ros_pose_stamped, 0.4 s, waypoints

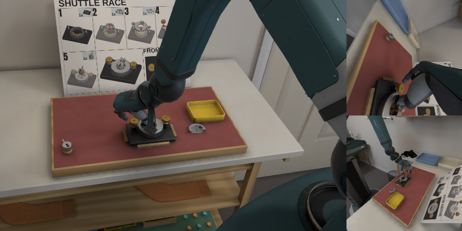R 612 42 77, 23 -34 -91, 83 56 0, 24, tips 16 19 124, 15 73 125, 7 44 69. Base. Camera -47 398 689, 63 -47 -62, -53 -84 9
pose: {position: {x: 0.6119, y: 0.0425, z: 0.0772}, orientation: {x: 0.458, y: 0.863, z: -0.100, w: 0.187}}
gripper: {position: 0.0245}
thumb: {thumb_x: 0.0158, thumb_y: 0.0191, thumb_z: 0.1241}
index: {index_x: 0.0152, index_y: 0.0735, index_z: 0.1250}
middle: {middle_x: 0.0067, middle_y: 0.0437, middle_z: 0.0688}
base: {forward: 0.0000, left: 0.0000, turn_left: 0.000}

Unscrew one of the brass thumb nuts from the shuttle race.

pose: {position: {x: 0.6133, y: 0.0411, z: 0.0770}, orientation: {x: 0.560, y: 0.820, z: -0.064, w: 0.099}}
gripper: {position: 0.0209}
thumb: {thumb_x: 0.0154, thumb_y: 0.0211, thumb_z: 0.1241}
index: {index_x: 0.0152, index_y: 0.0720, index_z: 0.1255}
middle: {middle_x: 0.0057, middle_y: 0.0436, middle_z: 0.0737}
base: {forward: 0.0002, left: 0.0000, turn_left: 0.000}
